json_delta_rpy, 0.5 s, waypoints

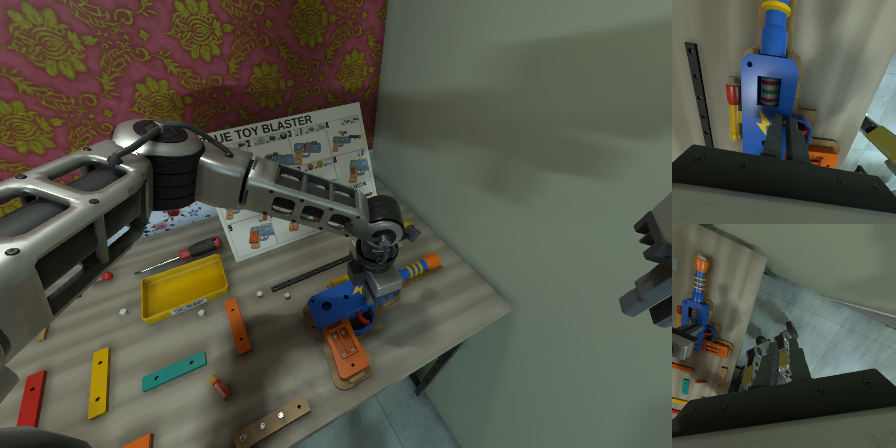R 322 -269 287, 0 0 -100, -26 -97 0, 15. L 416 12 55, 0 0 -100, -84 -55 0, 8. Base. Head 12 45. Camera 120 17 546, 69 15 -71, 21 -98 0

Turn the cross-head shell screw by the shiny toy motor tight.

{"right": {"position": {"x": 0.0, "y": 0.0, "z": 0.1}}, "left": {"position": {"x": -0.1, "y": 0.0, "z": 0.1}, "grip": 0.21}}
